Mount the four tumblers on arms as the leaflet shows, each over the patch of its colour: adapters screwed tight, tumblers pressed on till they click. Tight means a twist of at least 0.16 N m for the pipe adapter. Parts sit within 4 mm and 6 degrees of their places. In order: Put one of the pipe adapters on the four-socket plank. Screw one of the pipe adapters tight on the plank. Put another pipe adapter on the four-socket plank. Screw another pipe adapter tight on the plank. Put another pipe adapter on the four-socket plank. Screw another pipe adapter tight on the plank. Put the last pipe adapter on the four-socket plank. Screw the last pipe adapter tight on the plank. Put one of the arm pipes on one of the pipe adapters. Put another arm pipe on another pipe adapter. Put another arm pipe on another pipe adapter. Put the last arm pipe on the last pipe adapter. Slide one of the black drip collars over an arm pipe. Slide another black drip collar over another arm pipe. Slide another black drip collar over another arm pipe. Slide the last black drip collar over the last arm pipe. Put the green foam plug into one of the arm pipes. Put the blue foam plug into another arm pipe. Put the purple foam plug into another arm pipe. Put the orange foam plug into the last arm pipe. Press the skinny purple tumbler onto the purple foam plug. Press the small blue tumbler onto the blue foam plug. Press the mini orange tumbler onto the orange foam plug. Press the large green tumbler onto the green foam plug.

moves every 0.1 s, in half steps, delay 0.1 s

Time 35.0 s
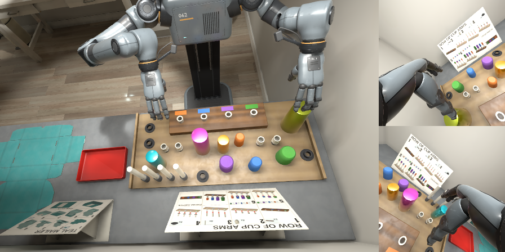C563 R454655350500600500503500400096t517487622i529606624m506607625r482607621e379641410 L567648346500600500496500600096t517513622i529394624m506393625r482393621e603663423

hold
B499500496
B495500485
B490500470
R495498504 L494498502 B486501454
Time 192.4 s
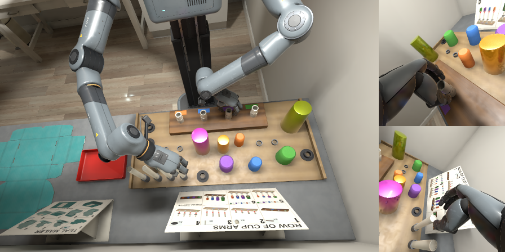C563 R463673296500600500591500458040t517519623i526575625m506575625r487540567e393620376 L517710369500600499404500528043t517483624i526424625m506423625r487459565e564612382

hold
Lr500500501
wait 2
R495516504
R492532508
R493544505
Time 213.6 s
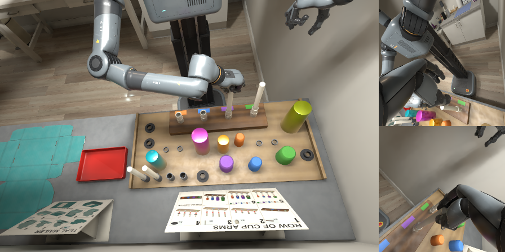C563 R518667368503600502597497526012t517531623i525559625m506560624r486543556e409624373 L573619389500600500571500429042t517483624i526424625m506424625r487459567e601563452

R500498500t500500499i500500501m500499500
Rt500499500i500501500m500501500
Rt500499500i500501500m500502500
Rt500499500i500502500m500502500
Rt500498500i500503500m500503500
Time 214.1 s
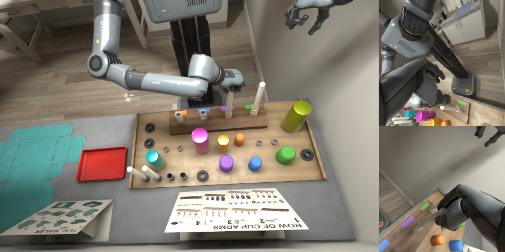C563 R518667368503600502597497526017t516528623i525561625m506562625r486543556e409624373 L573619389500600500571500429042t517483624i526424625m506424625r487459567e601563452

R500488500t500492500i501511499m500510499r500499504
R500468500t500489500i501513499m500512499r500499505
R494446496500504500500t500493500m500509500r500500506
R484428489500508500500r500499505
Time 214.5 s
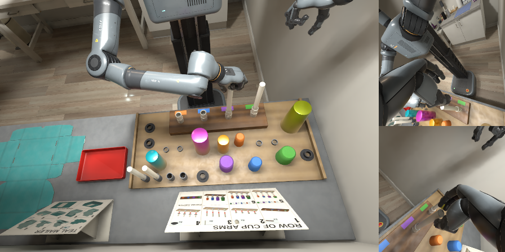C563 R518663368503600502597496525036t516520623i526573625m506573624r487542560e409622372 L573619389500600500571500429042t517483624i526424625m506424625r487459567e601563452

R464432472501514502500r500499505
R438454448501520502500
R417476429500524500500r500499502
R408490424500526500500
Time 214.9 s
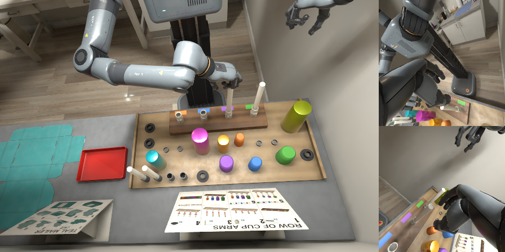C563 R508651360503600501599497513040t516519623i526575624m506575624r487541566e402616371 L573619389500600500571500429042t517483624i526424625m506424625r487459567e601563452

R408498424501528502500
R410500424501528502500
R410500424501530502500
R410500424499532503500
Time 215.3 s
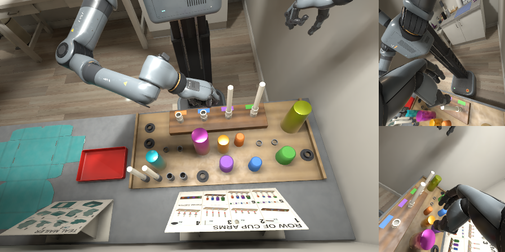C563 R489650343503600501600497493040t516519623i526575624m506575624r487540566e387613377 L573619389500600500571500429042t517483624i526424625m506424625r487459567e601563452

R409500422499532503500
R410500424500532500500
R407500423500532500500
R410502424499532503500
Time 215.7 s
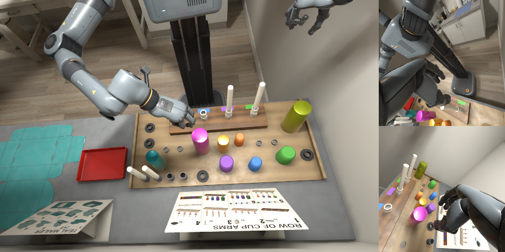C563 R469650326502600501595498469040t516519623i526575624m506575624r487540566e377610383 L573619389500600500571500429042t517483624i526424625m506424625r487459567e601563452

R410500424499532503500
R409502422501532502500
R410512424501530502500
R413526426498528501500
